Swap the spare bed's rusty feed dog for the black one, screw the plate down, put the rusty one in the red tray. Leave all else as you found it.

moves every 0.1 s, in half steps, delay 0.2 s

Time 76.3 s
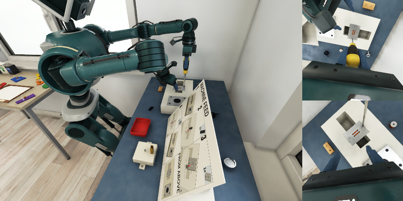C539 R525622433533586538575501433080e498539347 L547592439499600501528500596029e488548483

L500500500
L500502500
L500510500
L500516500500492500500
L500514498500450500500
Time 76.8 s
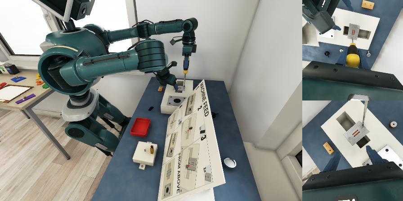C539 R525622433533586538575501433080e498539347 L547592439499600501529500596029e488547484

L500506500500406500500
L500504498500380500500e498500502
L500504498500376500500e500498500
L500504498500376500500
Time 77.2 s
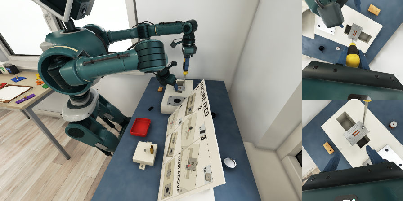C539 R525622433533586538575500433080e498539347 L547594439499600500496500600029e488548484

L500504498500374500500
L500504498500374500500
L500504498500374500500e500500500
L502504498500374500500e500498498
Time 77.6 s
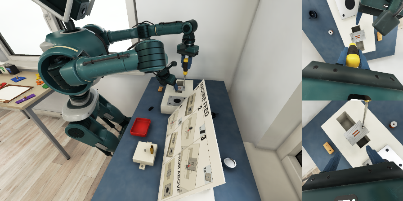C539 R525622433533586538575500433080e498539347 L548594439500600500420500560029e488548484

L502504498498374500500
L502504498498376500500
L502504498498374500500e500502500
L502504498500374500500e500498498
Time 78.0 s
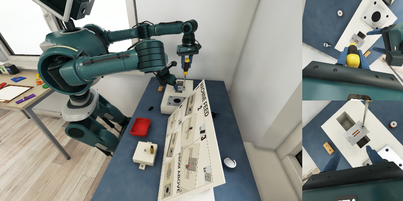C539 R525622433533586538575501433080e498539347 L548593439500600500403500476029e488548483

L502504498500374500500
L502504500498376498500
L502504500498376498500
L502504500498374498500e500500504
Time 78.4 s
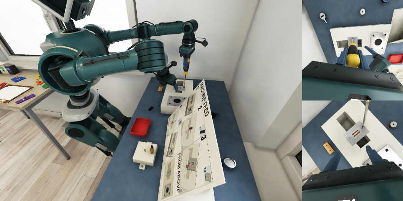C539 R525622433533586538574500433080e498539347 L548593439500600501458500409029e488548483

L504504498500374500500
L502504500498374498500
L502504500498374498500
L502504500498376498500e499502506
